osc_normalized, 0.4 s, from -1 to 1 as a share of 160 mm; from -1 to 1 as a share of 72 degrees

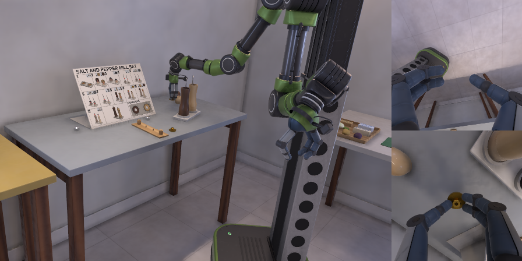R 541 -571 77, 0 1 -100, -33 94 1, 18, tips 0 -17 144, 12 18 146, -12 17 146. L 120 552 233, 0 0 -100, 87 50 0, 42, tips 0 30 129, 12 -29 131, -12 -29 131. Base. Camera 418 1408 605, -2 -94 -35, -100 -1 9

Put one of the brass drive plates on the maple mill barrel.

[-0.233, 0.178, 0.570, -0.005, 0.015, -0.001, 0.95, 0.000, 0.029, -0.016, 0.000, -0.022, -0.012, 0.000, -0.032, -0.013, 0.000, 0.000, 0.000, 0.000, 0.000, 0.000, 0.34, 0.000, 0.000, 0.000, 0.000, 0.000, 0.000, 0.000, 0.000, 0.000, 0.000, 0.000, 0.000]
